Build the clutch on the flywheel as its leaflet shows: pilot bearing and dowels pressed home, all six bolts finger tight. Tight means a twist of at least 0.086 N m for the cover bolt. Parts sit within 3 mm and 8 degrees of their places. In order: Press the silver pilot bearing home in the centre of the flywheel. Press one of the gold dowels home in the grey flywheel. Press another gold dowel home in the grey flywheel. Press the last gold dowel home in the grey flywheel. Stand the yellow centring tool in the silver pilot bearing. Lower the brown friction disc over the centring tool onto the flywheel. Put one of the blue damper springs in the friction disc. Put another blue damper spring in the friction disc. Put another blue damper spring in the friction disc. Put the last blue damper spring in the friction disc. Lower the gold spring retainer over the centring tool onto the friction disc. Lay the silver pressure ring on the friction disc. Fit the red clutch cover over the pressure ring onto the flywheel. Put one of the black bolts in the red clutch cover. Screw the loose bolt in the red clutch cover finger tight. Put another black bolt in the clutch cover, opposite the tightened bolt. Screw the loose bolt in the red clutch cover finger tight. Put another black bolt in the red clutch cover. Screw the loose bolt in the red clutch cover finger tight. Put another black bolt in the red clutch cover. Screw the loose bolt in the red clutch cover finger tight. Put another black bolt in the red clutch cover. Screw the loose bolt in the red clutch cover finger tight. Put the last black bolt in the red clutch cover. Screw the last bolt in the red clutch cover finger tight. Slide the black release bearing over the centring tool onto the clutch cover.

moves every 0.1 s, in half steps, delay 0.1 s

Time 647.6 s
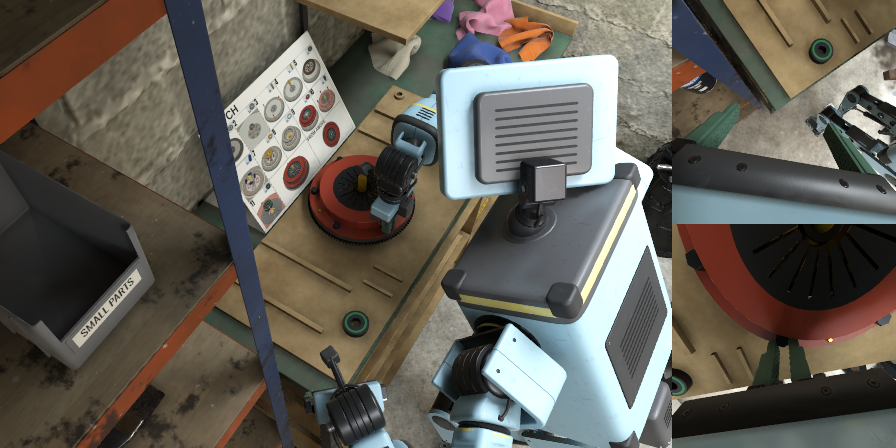C555 R529794452500600500556500583014e576741514 L502773347491588547598499520110e545766268

R497500496500570500500
R498500498500574500500e499488496
R498500498500574500500e501482496
R498500498500574500500
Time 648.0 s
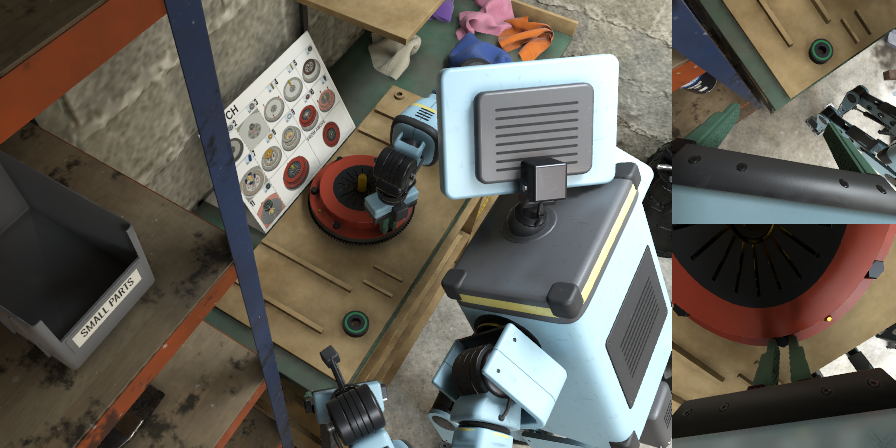C555 R528794452500600500589500545014e576740513 L502773347491588547598499520110e545766268

R498500498500570500500
R498500500500560500500
R500500500500536500500
R500500500500514500514
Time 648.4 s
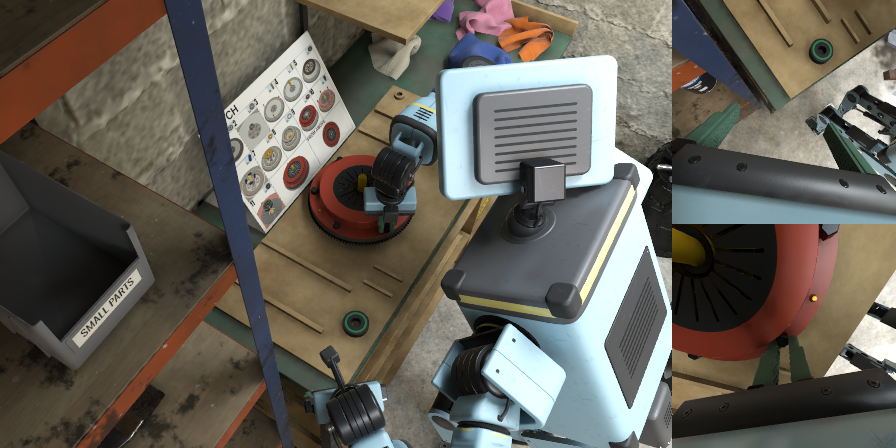C555 R528794452500600500600500499014e576738512 L502773347491588547598499520110e545767269

R502500500500502500507
hold
hold
R498498500500496500500
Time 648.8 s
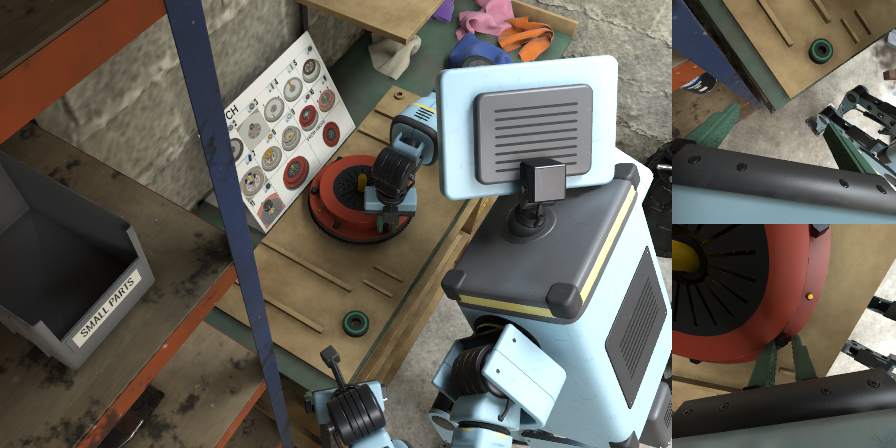C555 R528794452500600500600500497021e576737512 L502773347491588547598499520110e545767269

R500498502500472500500
R504500501500444500500
R504502501500430500500
R504500501500426500500e500506502
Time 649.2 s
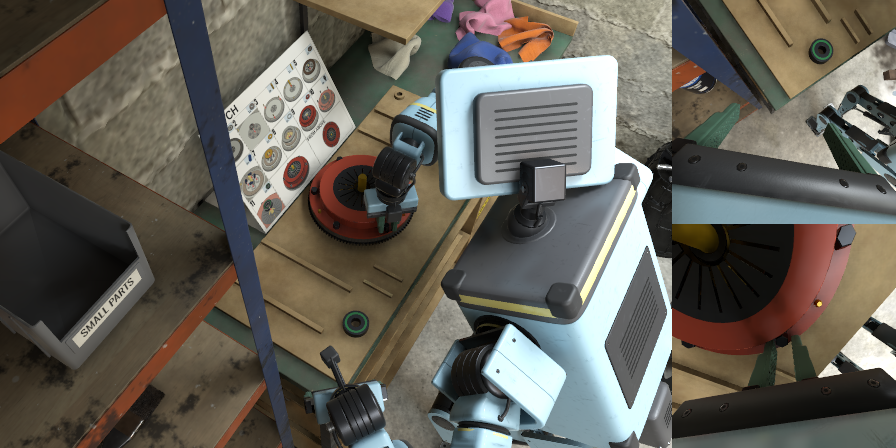C555 R528794452500600500597500524021e576738513 L502773347491588547598499520110e545767269

R503500504500424500500e503502504
R503500504500426500500
R503500504500432500500
R503500504500440500500
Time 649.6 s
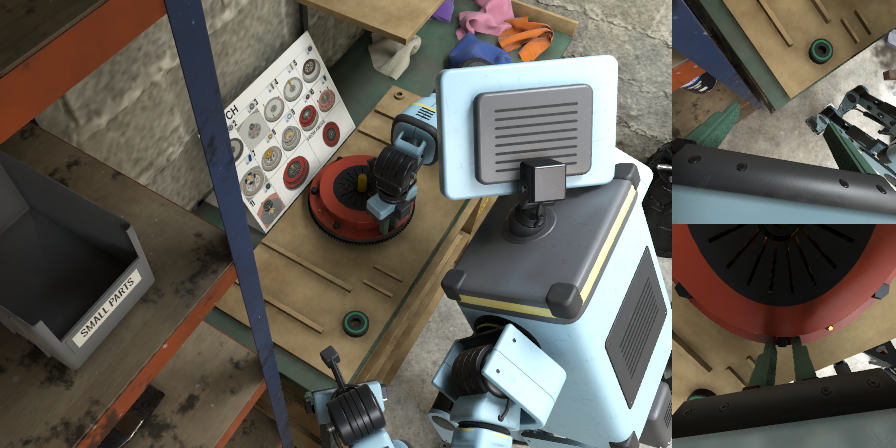C555 R529794452500600500570500571021e576740514 L502773347491588547598499520110e545767269

R502502502500464500500
R500500500500486500500
R500500500
hold
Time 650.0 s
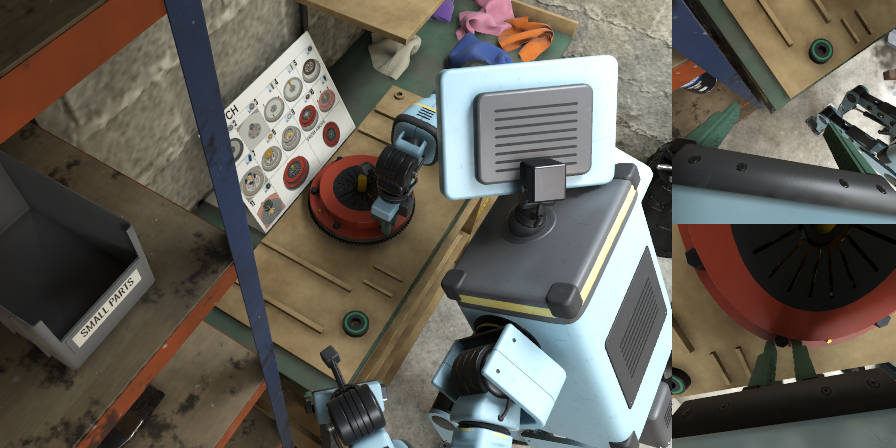C555 R529794453500600500552500585021e576742514 L502773347491588547598499520110e545767269

R500500500500502500479
hold
hold
hold
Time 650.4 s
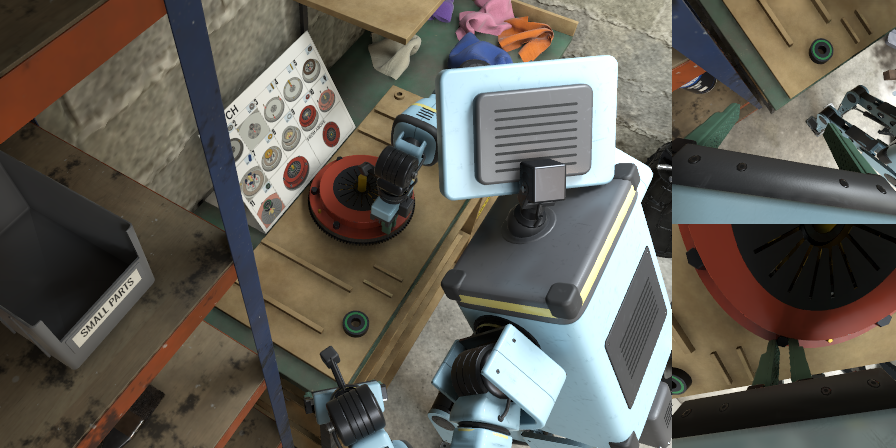C555 R529794452500600500553500585014e576742514 L502773347491588547598499520110e545767269

R500500502502504500500
R500500500500528500500
R498500498500556500500
R498500498500572500500e499484494
R496500499500576500500
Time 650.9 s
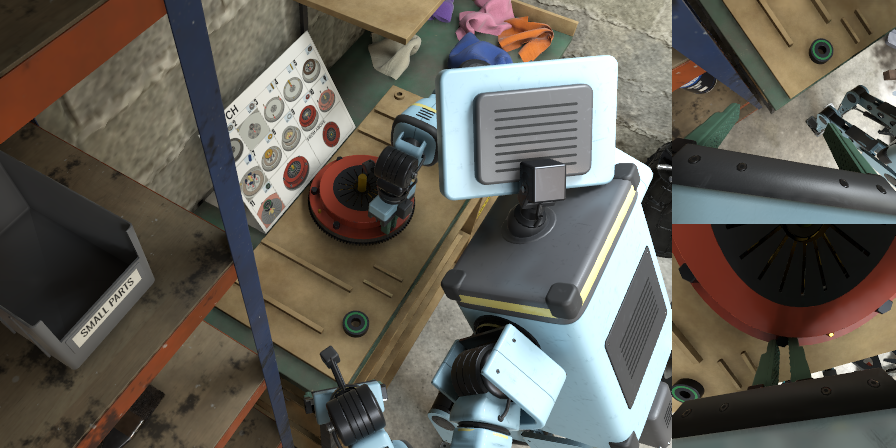C555 R529794452500600500569500573014e576741514 L502773347491588547598499520110e545767269

R496500499500576500500
R496500501500574500500
R496500501500568500500
R496498501500562500500
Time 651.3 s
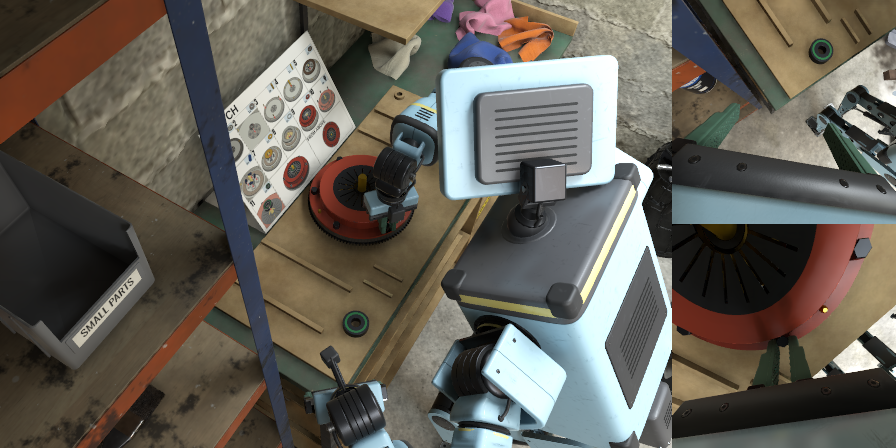C555 R528794452500600500597500526014e576739513 L502773347491588547598499520110e545766269

R498498500500538500500
R500498500500514500500
hold
hold
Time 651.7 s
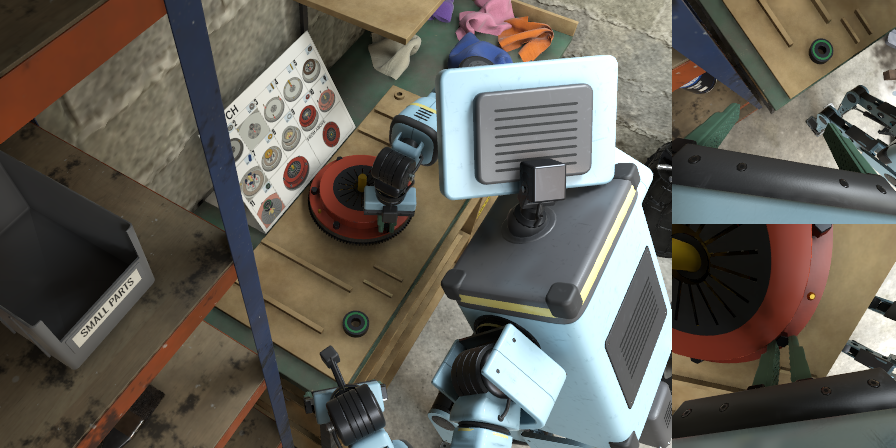C555 R527794452500600500600500497014e576738513 L502773347491588547598499520110e545766269

R500498502500500500514
R500498502500500500507
hold
hold
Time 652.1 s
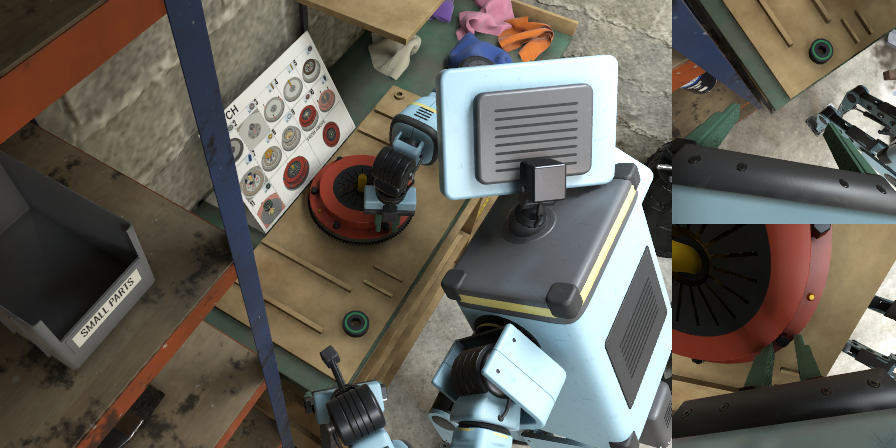C555 R528794452500600500600500496022e576738513 L502773347491588547598499520110e545766269

R500502500500494498500
R502502500500470500500e500496498
R504500499500444500500
R506498501500430500500
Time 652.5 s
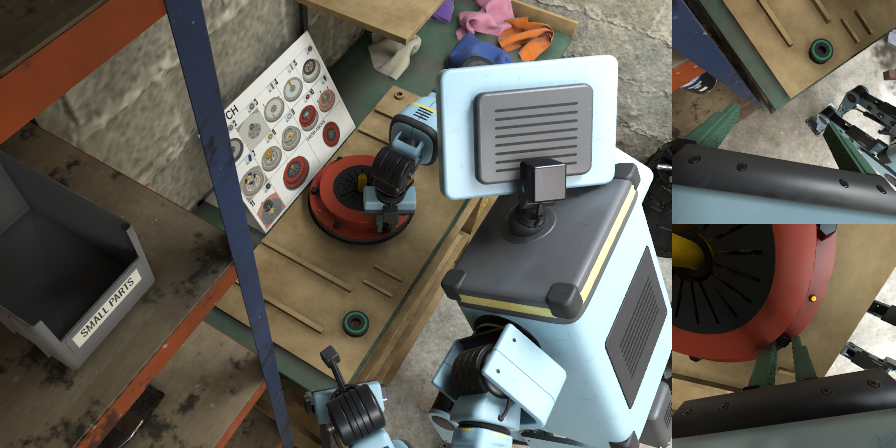C555 R528794452500600500600500506021e576738513 L502773347491588547598499520110e545766269

R504500501500428500500
R502500502500426500500
R502500502500426500500
R504500501500430500500
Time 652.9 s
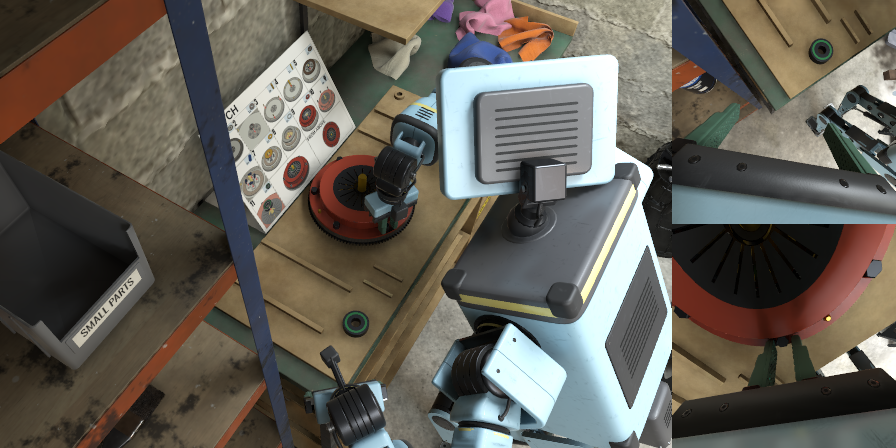C555 R529794452500600500583500555021e576740513 L502773347491588547598499520110e545766269

R505500503500438500500
R500500502500464500500e502498502
hold
hold
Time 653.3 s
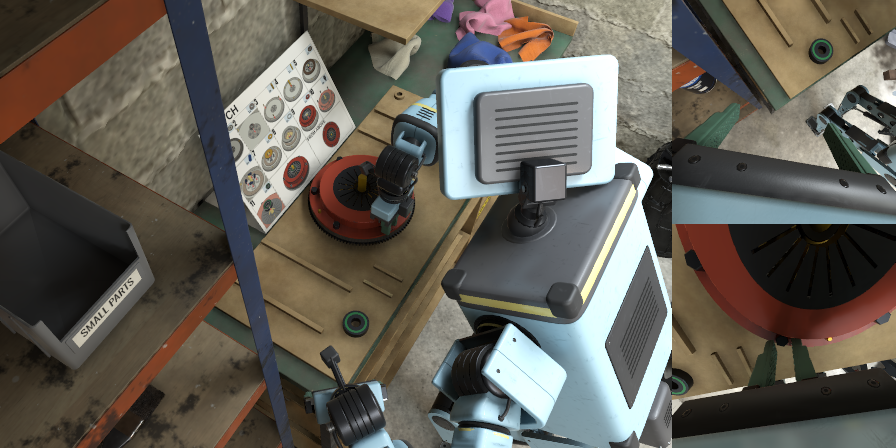C555 R529794452500600500553500585021e576742514 L502773347491588547598499520110e545766268

R500500500500500500500
R500500500500500500479
hold
hold
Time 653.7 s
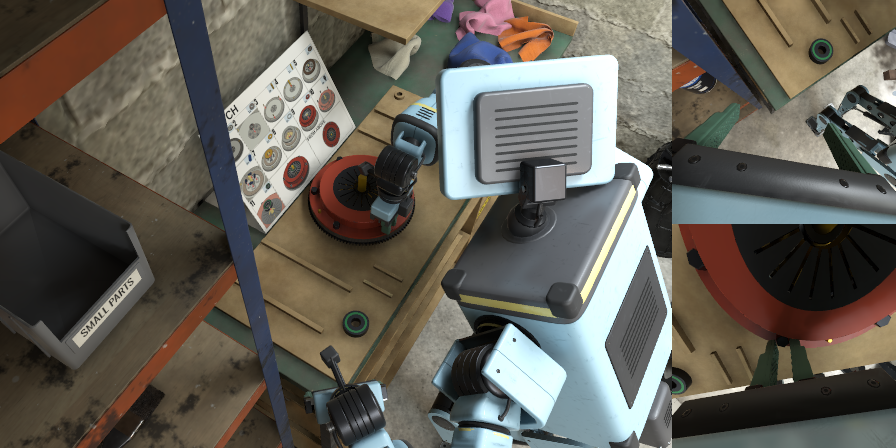C555 R529794452500600500553500585014e576741514 L502773347491588547598499520110e545766269

hold
R500500498500516500500
R500500498500544500500
R499500496500564500500
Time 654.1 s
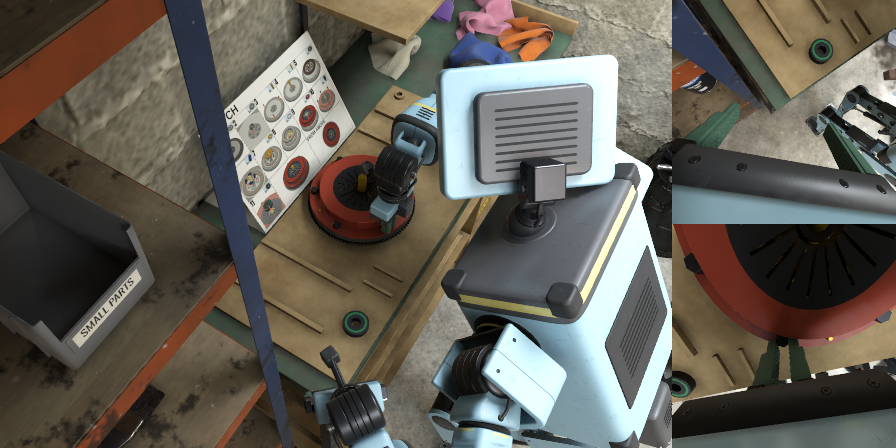C555 R529794452500600500560500580014e576741514 L502773347491588547598499520110e545766269

R497500496500572500500
R497500496500574500500
R497500496500574500500e499484494
R497500496500572500500
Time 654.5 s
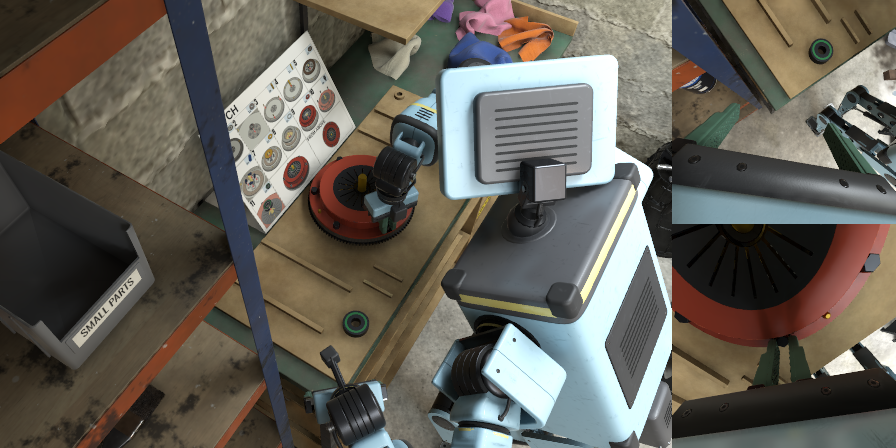C555 R528794452500600500592500538014e576740513 L502773347491588547598499520110e545766269

R498500498500566500500
R498500498500550500500
R500500498500524500500
R500500500500506500514
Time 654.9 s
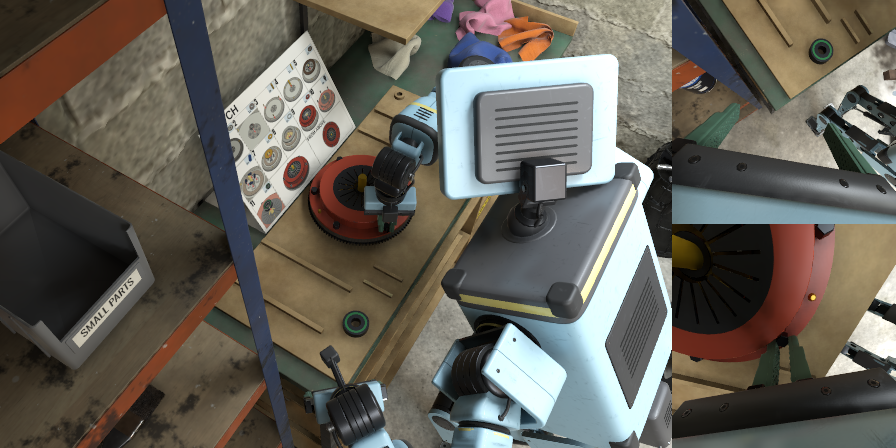C555 R527794452500600500600500497014e576738513 L502773347491588547598499520110e545766268

R500500500500500500507
R500500500
hold
R500500500500484500500
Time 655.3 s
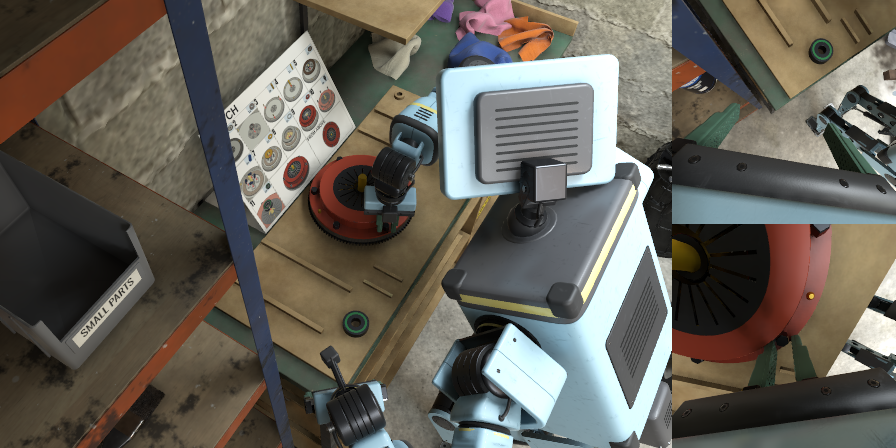C555 R528794452500600500600500497021e576737512 L502773347491588547598499520110e545766268

R502500500500456500500
R504500501500436500500
R505500503500428500500e500506502
R504500501500426500500e500506502
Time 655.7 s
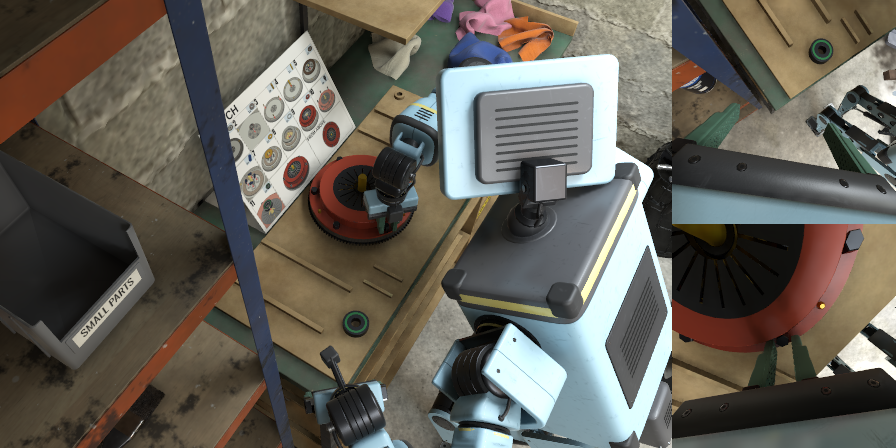C555 R528794452500600500595500530021e576739513 L502773347491588547598499520110e545766268

R504500501500426500500e500508502
R505502503500428500500e501512504
R503500504500432500500e500508502
R503500504500450500500
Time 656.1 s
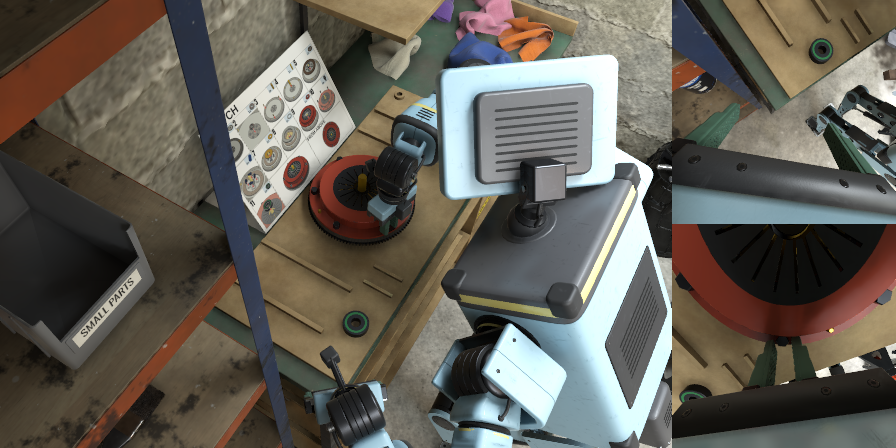C555 R529794452500600500566500575021e576741514 L502773347491588547598499520110e545766268

R500500502
hold
R500500498500500500500
R500500500500500500479
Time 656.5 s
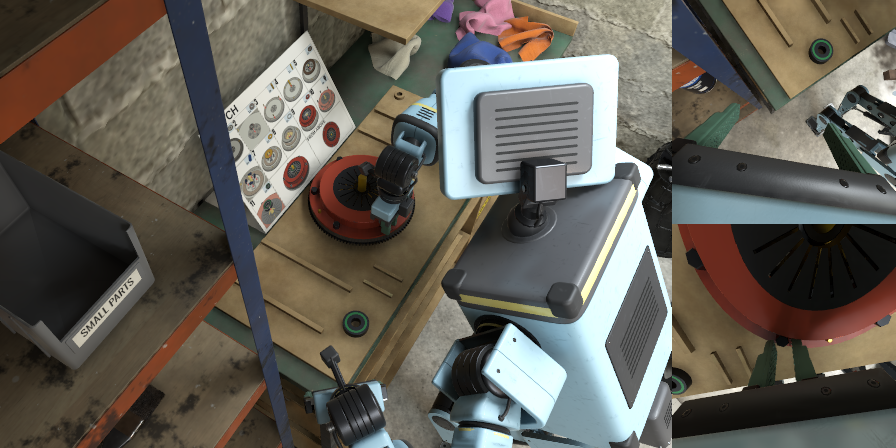C555 R529794452500600500553500585021e576741514 L502773347491588547598499520110e545766268

hold
hold
hold
R500500500500504500500
R500500498500528500500
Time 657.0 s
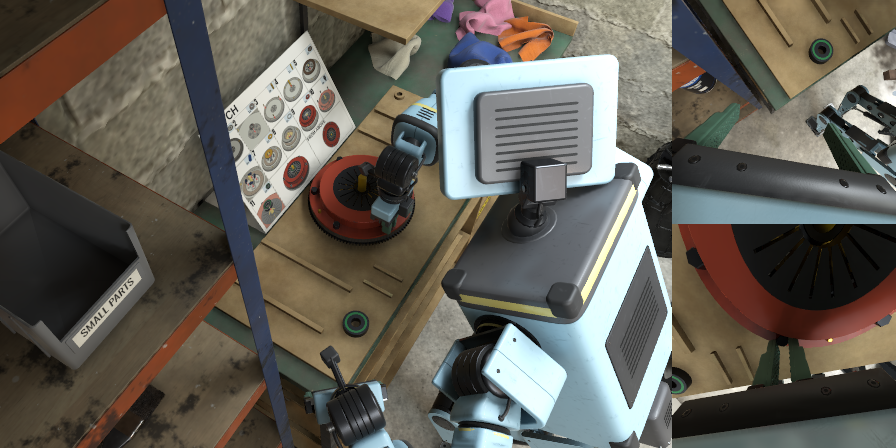C555 R529794452500600500553500585014e576741514 L502773347491588547598499520110e545766268

R497500496500556500500
R497500496500570500500
R495502497500574500500
R496502499500574500500e499484494
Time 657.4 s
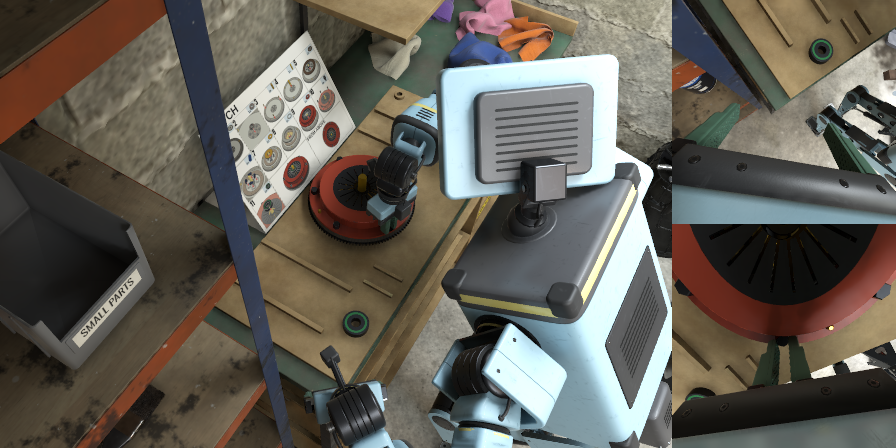C555 R529794452500600500578500562014e576741514 L502773347491588547598499520110e545766268

R496500501500574500500
R496500501500570500500
R498500500500560500500
R500500502500536500500
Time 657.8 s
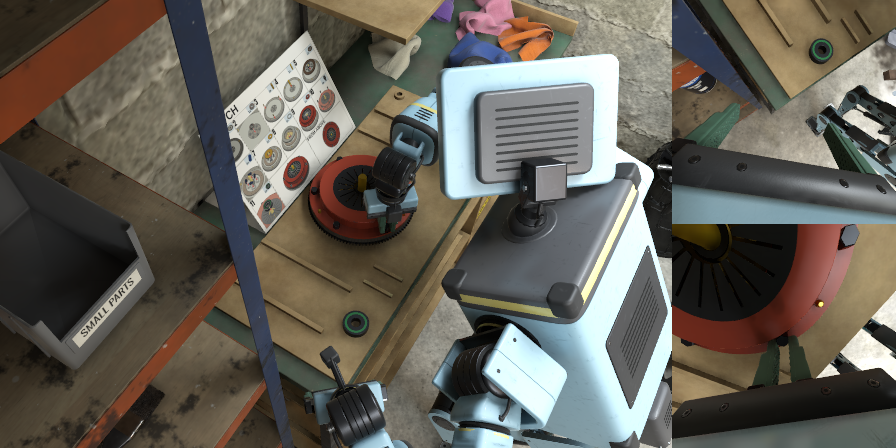C555 R528794451500600500599500513014e576738513 L502773347491588547598499520110e545766268

R500500502500514500514
R502500502500502500507
hold
R500500500
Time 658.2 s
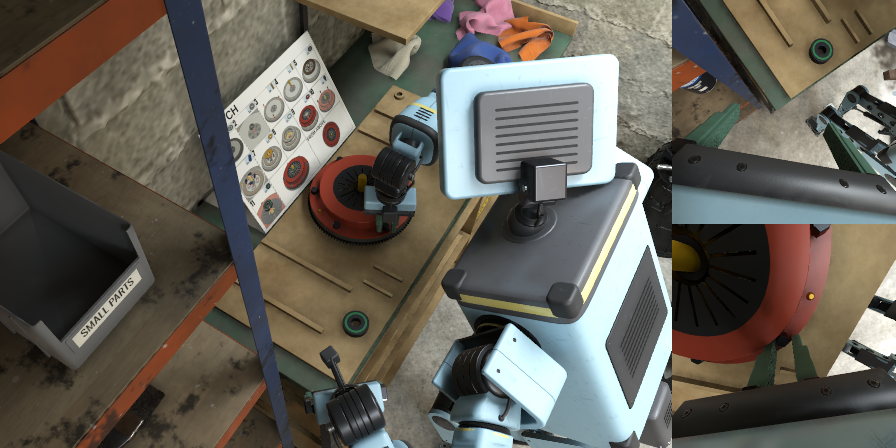C555 R528794452500600500600500496028e576738513 L502773347491588547598499520110e545766268

R498500500500496500500
R500500500500472500500
R504500499500444500500
R504500501500430500500
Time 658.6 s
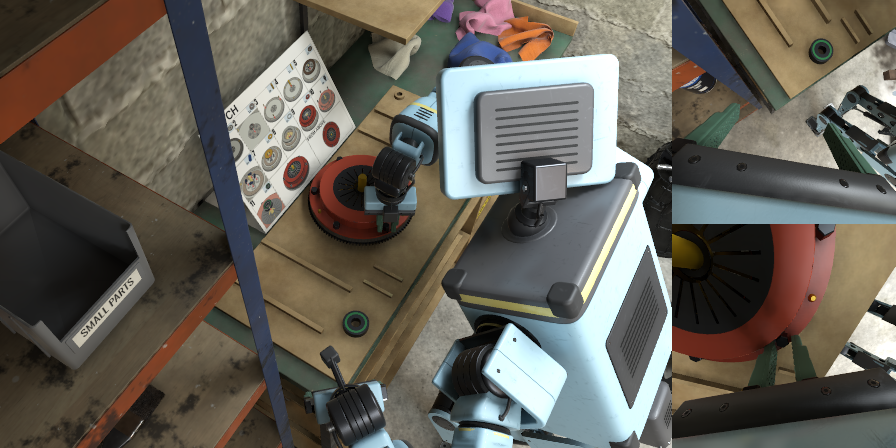C555 R528794452500600500600500505021e576738513 L502773347491588547598499520110e545766268

R504500501500426500500e500504500
R504500501500424500500
R504500501500426500500
R503498504500430500500
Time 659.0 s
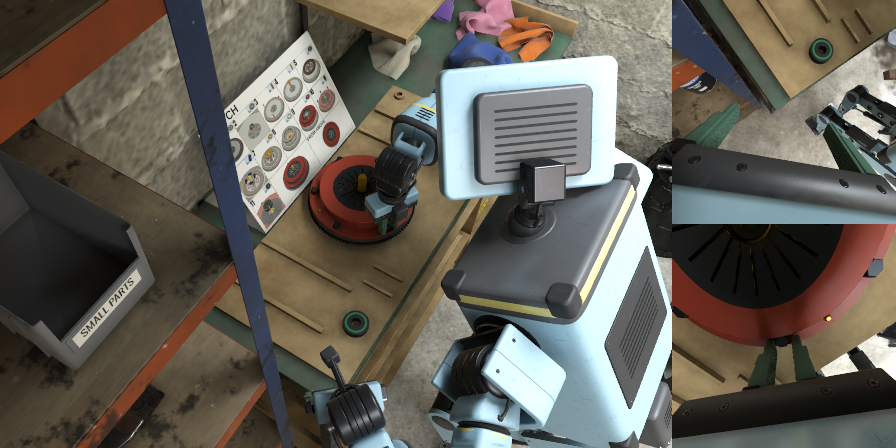C555 R529794452499600500579500561021e576741514 L502773347491588547598499520110e545767269

R503500504502440500500
R500500502502464500500
hold
hold
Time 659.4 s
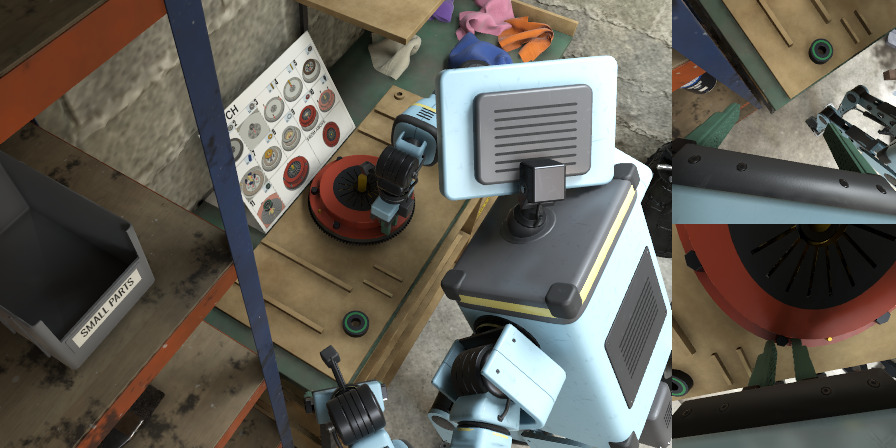C555 R529794452500600501553500585021e576742514 L502773347491588547598499520110e545767269

hold
R500500500500500500479
hold
hold
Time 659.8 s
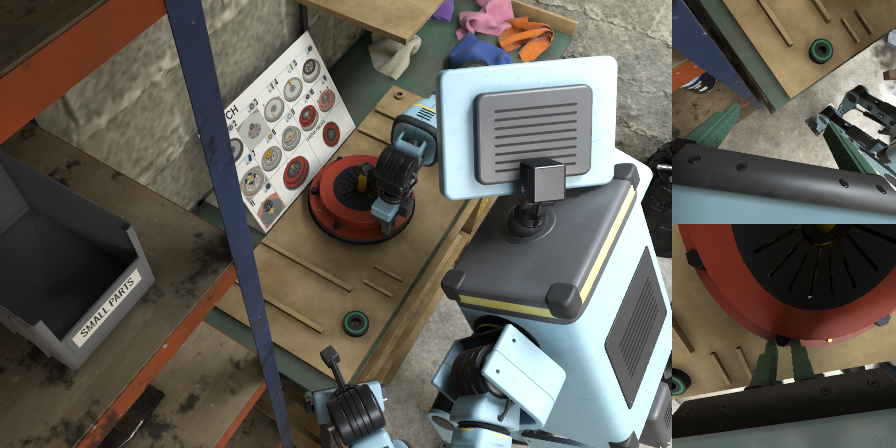C555 R529794452500600501553500585014e576742514 L502773347491588547598499520110e545767269

hold
R500500500500516500500
R500500498500544500500e500492498
R497500496500564500500e499486496
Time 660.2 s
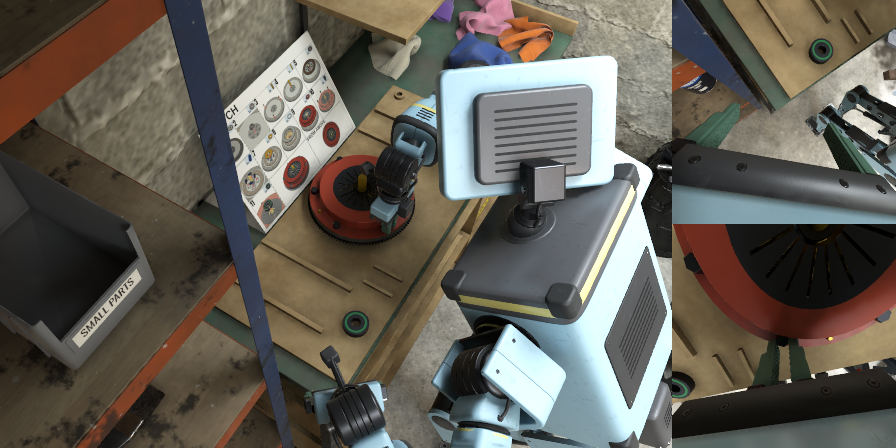C555 R529794452500600501560500580014e576742514 L502773347491588547598499520110e545767269

R497500496500572500500e499488496
R498500498500574500500e499488496
R498500498500574500500e502488498 Le498504500
R496500499500572500500
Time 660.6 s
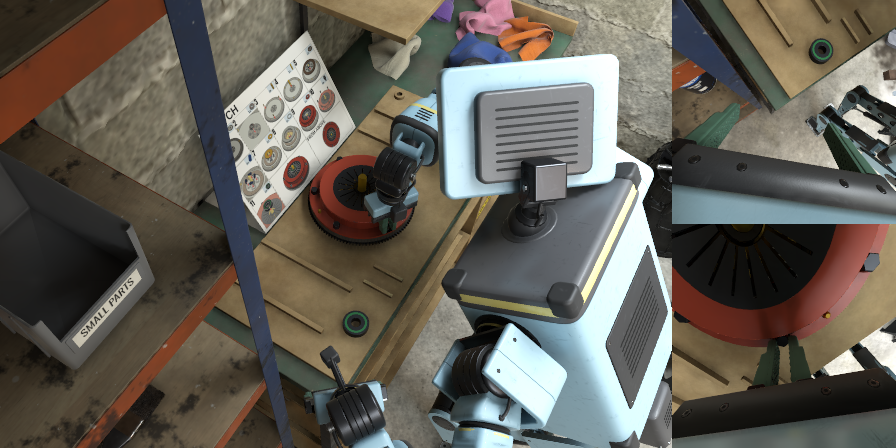C555 R528794452500600501592500539014e576739513 L502773347491588547598499520110e545766268

R496500501500568500500
R498500500500550500500
R498500502500524500500
R500500502
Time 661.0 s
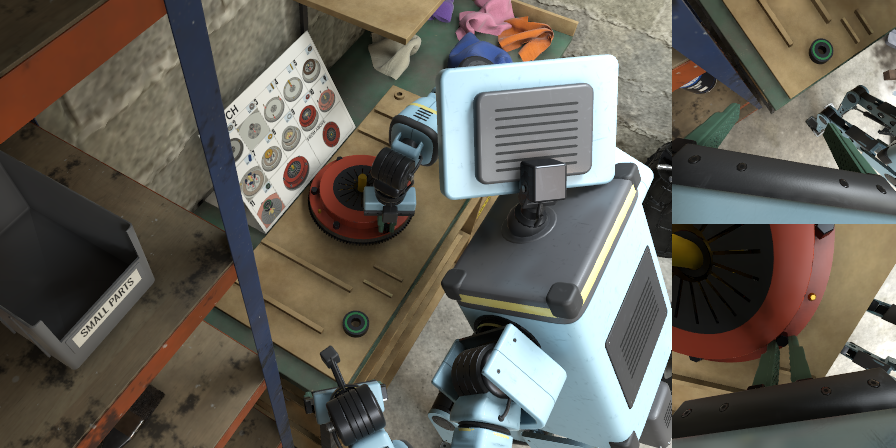C555 R527794452500600501600500497014e575738512 L502773347491588547598499520110e545766269

hold
hold
R500500502500500500514
R500500502500500500507
hold
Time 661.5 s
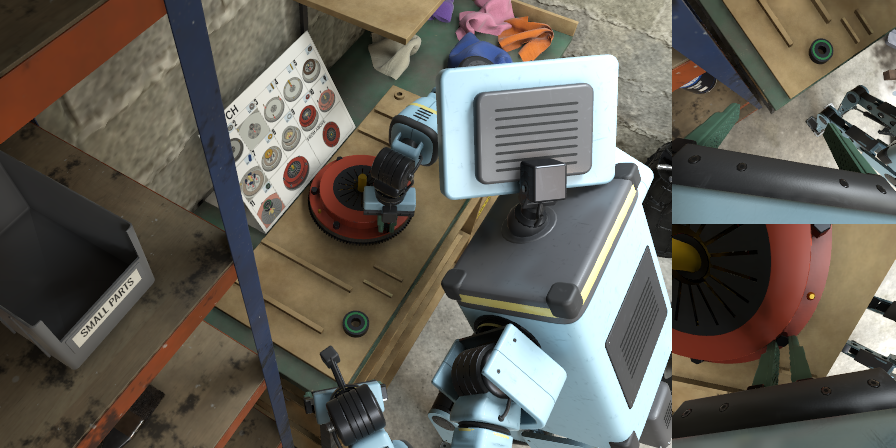C555 R527794452500600501600500497020e575738512 L502773347491588547598499520110e545766269

hold
R502500500500484500500
R504500499500456500500
R504500499500436500500
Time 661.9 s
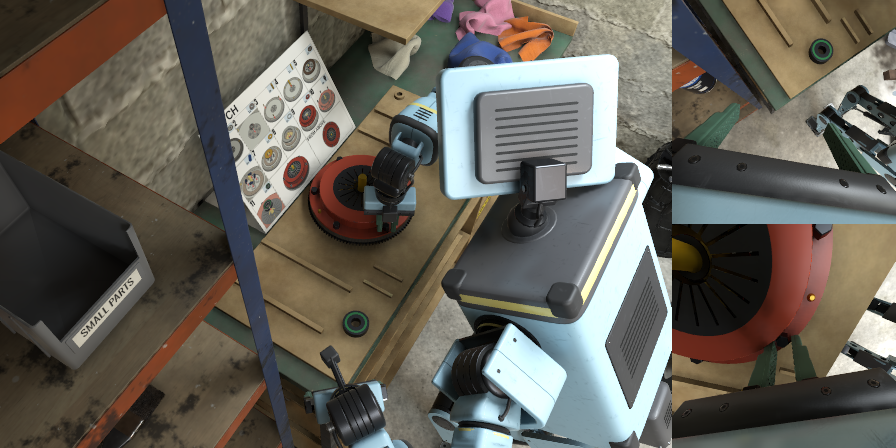C555 R528794452500600501600500501021e575738512 L502773347491588547598499520110e545766269

R502500502500428500500e503506505
R502500502500426500500e503502504
R504500501500424500500
R504500501500428500500
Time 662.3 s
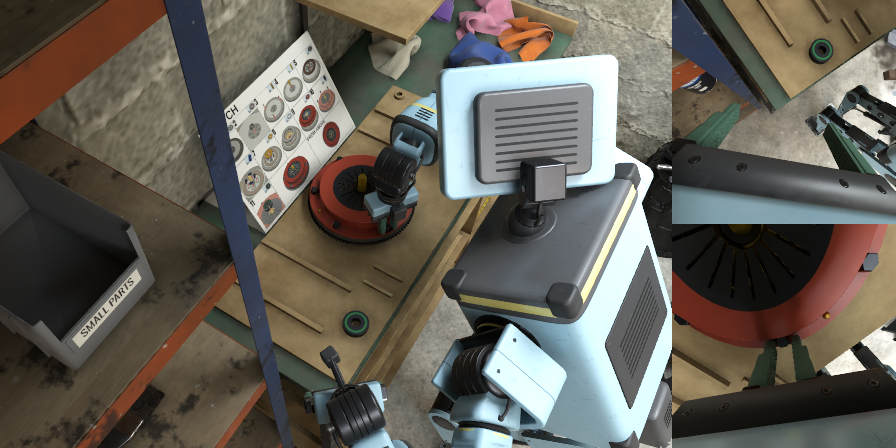C555 R528794452500600501587500550021e576739513 L502773347491588547598499520110e545767269

R503500504500434500500
R503500504500452500500
R500500500500476500500
R500500500
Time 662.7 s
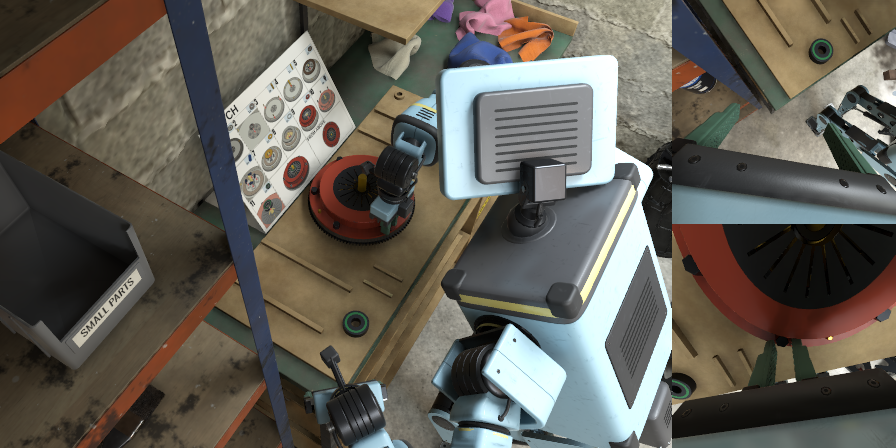C555 R529794452500600500555500583021e576742514 L502773347491588547598499520110e545767269

hold
R500500500500500500479
hold
hold
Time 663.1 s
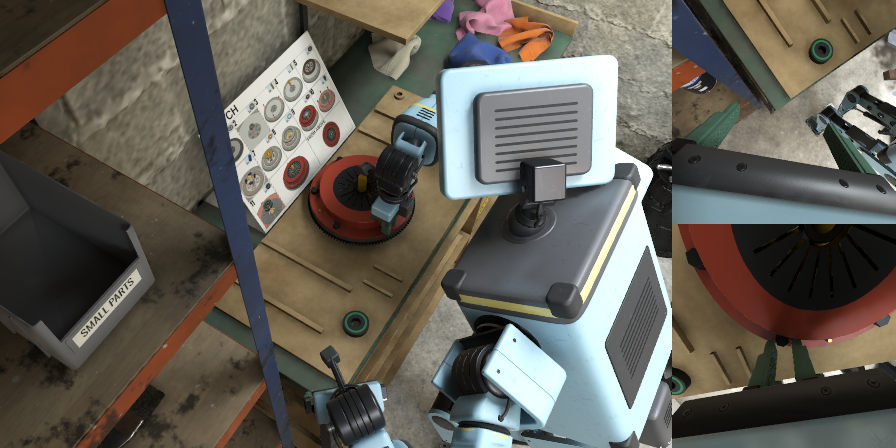C555 R529794452500600500553500585015e576742514 L502773347491588547598499520110e545767269

hold
R500500500500506500500
R500500498500530500500
R498500498500556500500
